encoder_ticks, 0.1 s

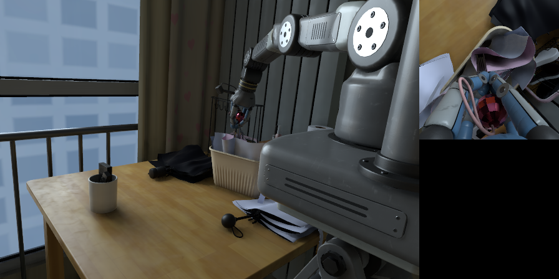R joints 28 78 29 10 61 48, 562 -248 244, 26 3 -97, 17 -98 2, 2, tips 0 -7 125, 5 0 127, 0 8 122, -7 0 123. Torso joints 370. Camera -141 492 427, 73 -65 -23, -65 -76 7
2365,2940,2376,2160,2736,2596,2,0,-7,125,5,0,127,0,8,122,-7,0,123,370

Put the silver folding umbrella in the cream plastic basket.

2365,2940,2376,2160,2736,2596,73,0,-48,124,49,0,124,0,50,123,-50,0,123,370
